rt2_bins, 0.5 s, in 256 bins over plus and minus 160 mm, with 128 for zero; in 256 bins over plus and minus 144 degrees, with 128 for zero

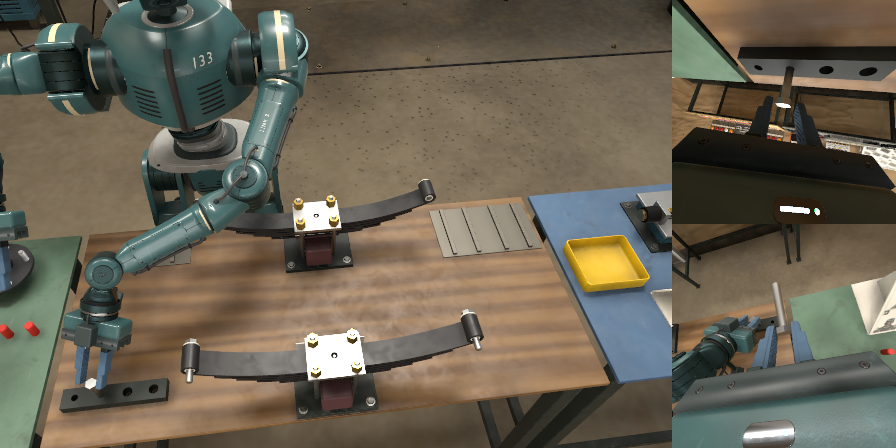R 479 -312 260, 71 0 -71, 0 -100 0, 21. L 590 -196 84, 66 -26 -71, 35 94 -1, 31. Base. Camera 1030 195 1004, -63 9 -77, 14 99 1

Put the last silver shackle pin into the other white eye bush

0 128 128 128 128 128 128 254 129 127 126 128 128 128 255 128 128 128
